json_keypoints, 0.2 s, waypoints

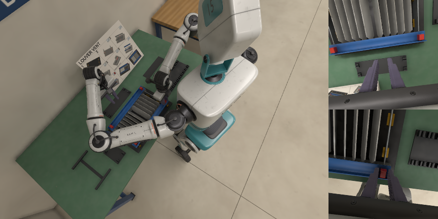R 255 135 69, 1 -1 -100, 26 -97 1, 24. L 441 371 153, 0 0 -100, -26 97 0, 24. Base. Camera -96 371 929, 33 -21 -92, -67 -74 -7
{"right": {"points": [254.1, 135.9, 188.7, 249.6, 156.2, 68.5, 261.1, 113.7, 69.0]}, "left": {"points": [441.0, 371.7, 272.7, 434.9, 392.6, 152.6, 446.3, 350.0, 152.7]}, "base": [0.0, 0.0, 0.000]}

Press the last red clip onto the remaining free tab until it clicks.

{"right": {"points": [254.4, 136.0, 196.7, 249.7, 156.2, 76.5, 261.2, 113.7, 77.0]}, "left": {"points": [440.7, 379.0, 273.7, 429.5, 419.2, 153.6, 451.1, 337.9, 153.8]}}
